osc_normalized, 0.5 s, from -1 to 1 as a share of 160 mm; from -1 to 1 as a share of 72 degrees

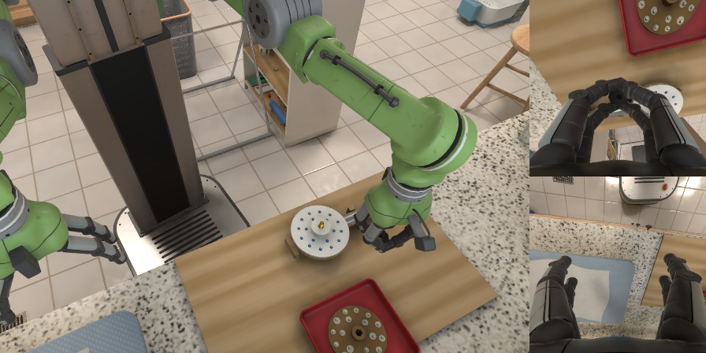R 441 -254 1043, 0 0 -100, 0 100 0, 126, tips 18 -74 147, 18 74 147, -18 74 147, -18 -74 147. L 615 203 947, 1 0 -100, -40 -92 -1, 0, tips 20 3 145, 18 -2 145, -18 -3 145, -18 8 146. Camera 759 -141 1531, -50 34 -80, 56 83 1

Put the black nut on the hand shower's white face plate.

[0.000, 0.000, 0.000, 0.000, 0.000, 0.000, -1.00, 0.000, 0.000, 0.000, 0.000, 0.000, 0.000, 0.000, 0.000, 0.000, 0.000, 0.000, 0.000, -0.258, -0.174, 0.072, -0.003, 0.004, 0.260, 1.00, 0.001, -0.012, -0.005, 0.000, 0.017, -0.011, 0.000, 0.014, -0.006, 0.000, -0.012, -0.006]
